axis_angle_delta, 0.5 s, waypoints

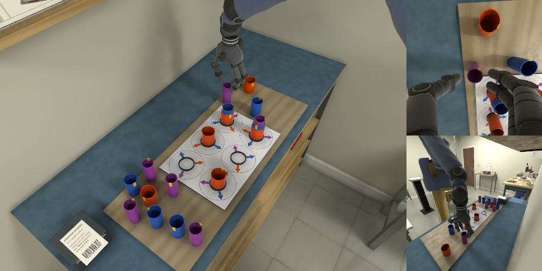R 360 -1039 123, -1 0 -100, -64 77 0, 56, tips 0 -40 177, 15 39 178, -15 39 178. Camera 583 -109 887, -9 -65 -76, -99 13 0

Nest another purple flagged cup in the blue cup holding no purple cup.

position: 0.0 0.0 -2.0; rotation: -0.59 -0.79 0.19 0.1; thumb: 0.0 0.0 0.0; index: 0.0 0.0 0.0; middle: 0.0 0.0 0.0
